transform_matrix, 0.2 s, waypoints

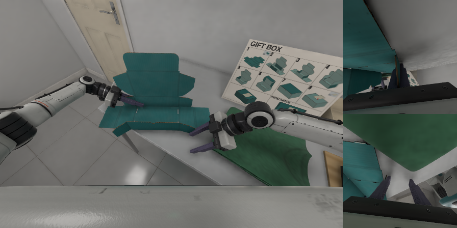R 332 -94 23, 2 57 -82, -100 3 0, 66. L 553 164 19, -2 -87 -50, 100 -2 0, 3. Base. Head 0 54. Camera 142 0 496, 58 0 -81, 0 -100 0
right matrix: -0.027 -0.999 0.018 0.332 -0.818 0.032 0.575 -0.094 -0.575 0.001 -0.818 0.023; gripper: 0.066
left matrix: 0.013 1.000 -0.019 0.553 0.497 -0.023 -0.867 0.164 -0.868 0.001 -0.497 0.019; gripper: 0.003
base: 0.000 0.000 0.000
head: 0.001 0.948

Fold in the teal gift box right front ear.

right matrix: -0.028 -0.999 0.019 0.360 -0.819 0.034 0.572 -0.098 -0.573 0.000 -0.820 0.024
left matrix: 0.010 1.000 -0.022 0.551 0.505 -0.024 -0.863 0.163 -0.863 -0.003 -0.505 0.013
head: -0.001 0.948
